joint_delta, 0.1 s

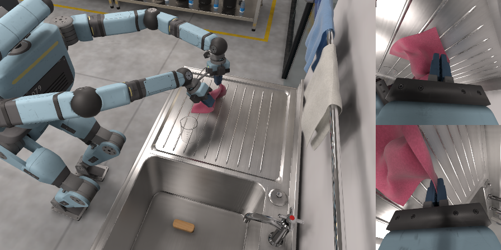R joints 100 -16 -118 46 -101 52 2, 792 179 979, 67 10 -73, 72 -33 61, 2. L joints 90 35 -87 61 93 -83 -30, 791 331 976, 10 -15 -98, 82 57 0, 2. Torso joints 217. Camera 944 -663 1831, -19 62 -76, 96 29 0

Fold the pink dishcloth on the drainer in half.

R500494491505492513530498 L492500503494501506488498
